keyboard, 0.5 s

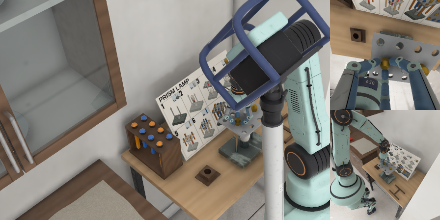R 172 1250 1212, 0 100 0, 91 0 41, 24, tips 0 -20 146, 17 10 146, -17 10 147. Base. Camera 2231, -6 70 72, 100 9 0

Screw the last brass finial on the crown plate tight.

> f5 q24 z6 thumb 0 0 1 index 1 0 0 middle -1 0 0
